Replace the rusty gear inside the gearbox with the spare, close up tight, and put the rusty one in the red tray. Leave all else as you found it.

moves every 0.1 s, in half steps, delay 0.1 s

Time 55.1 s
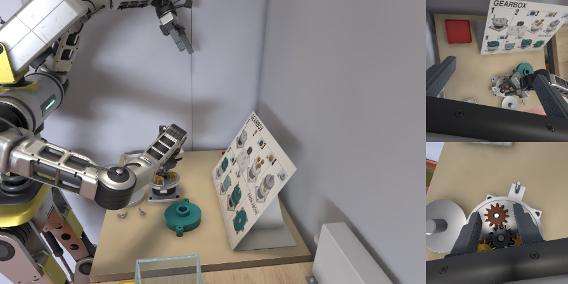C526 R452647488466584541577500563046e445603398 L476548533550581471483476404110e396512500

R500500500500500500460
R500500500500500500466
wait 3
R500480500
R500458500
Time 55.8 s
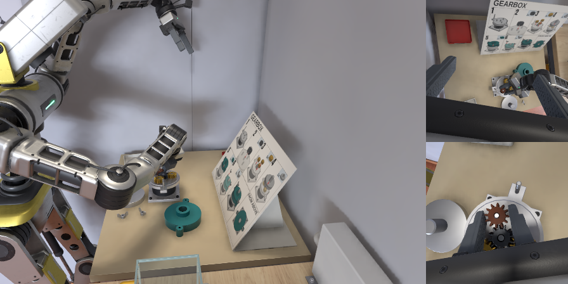C526 R452647488466584541577500563033e445603398 L476548533550581471483476404110e396512500

R502430501
R501418504498504499500
R500428527496518499500
R501458552492534498500
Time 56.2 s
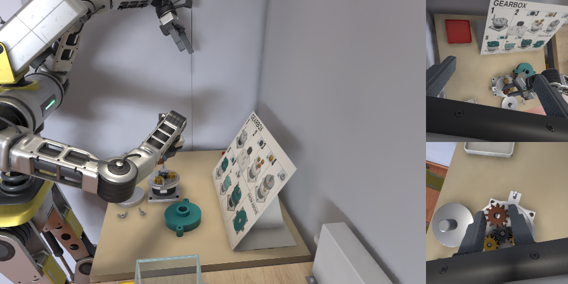C526 R453633489467585542578500562033e447596398 L476548533550581471483476404110e396512500

R502502571490548497500
R504540578491554495500
R505558581495556494500
R505560581497558495500
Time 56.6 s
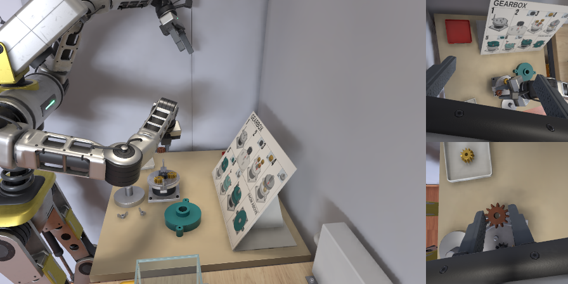C526 R453632502483588544594501534033e448593408 L476548533550581471483476404110e396512500

R505560581501558496500
R505560581505558497500
R503560580507558496500
R504560578509556497500
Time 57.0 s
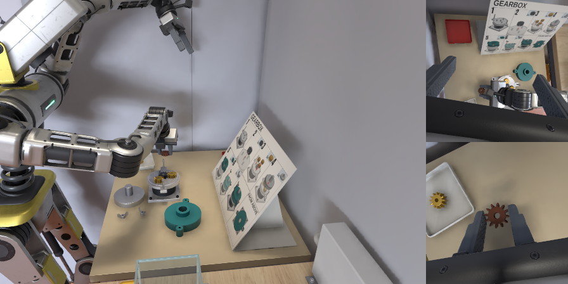C526 R454645520504588546600500492033e444597423 L476548533550581471483476404110e396512500

R504562566511546497500
R503560547511534497500
R501548525507518498500
R500534506
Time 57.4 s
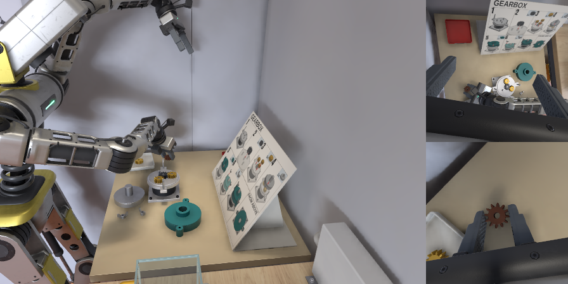C526 R455658534522585548591500458033e436603436 L476548533550581471483476404110e396512500

R500518500
R501508498
hold
hold
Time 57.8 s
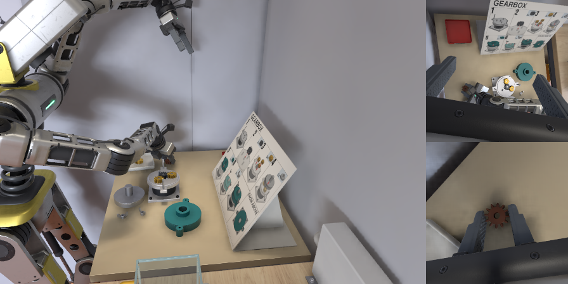C526 R455662535524584548590500456033e434605438 L476548533550581471483476404110e396512500

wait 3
R501502498
hold
hold
R502502501500500500513
hold
hold
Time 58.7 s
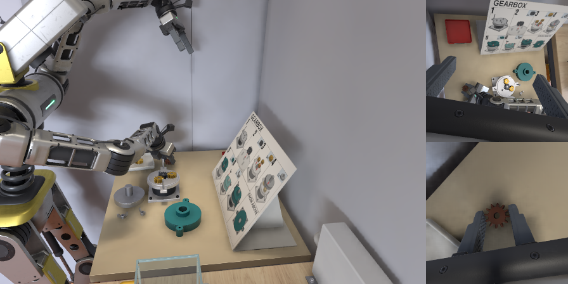C526 R455663535524584548590500456046e434605437 L475548533550581471483476404110e396512500

hold
R500490500
R500472500
R486456498498494499500
R463448497498484501500
